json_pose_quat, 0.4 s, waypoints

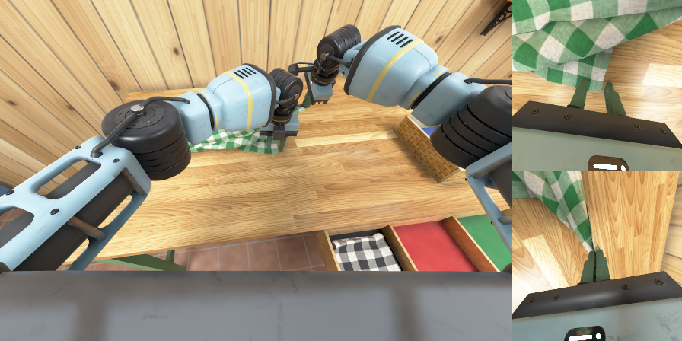R 739 -177 892, 37 6 -93, 92 15 37, 2. L 601 -66 815, -1 0 -100, -2 -100 0, 30. Base. Head 0 55. Camera 204 0 1246, 57 0 -82, 0 -100 0
{"right": {"position": [0.739, -0.177, 0.892], "rotation": [0.124, 0.636, 0.748, 0.144], "gripper": 0.002}, "left": {"position": [0.601, -0.066, 0.815], "rotation": [0.000, -1.000, 0.010, 0.003], "gripper": 0.030}, "base": [0.000, 0.000, 0.000], "head": [0.001, 0.960]}

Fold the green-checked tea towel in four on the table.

{"right": {"gripper": 0.000}, "left": {"position": [0.601, -0.067, 0.810]}}
